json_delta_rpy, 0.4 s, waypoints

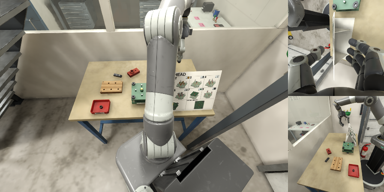R 369 -411 346, -35 24 -90, 74 -52 -43, 69, tips 0 -47 176, 30 45 178, 0 45 178, -30 46 178. Base. Head -36 55. Camera -2 114 795, 46 -34 -82, -59 -81 0

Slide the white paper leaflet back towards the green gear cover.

{"done": true}
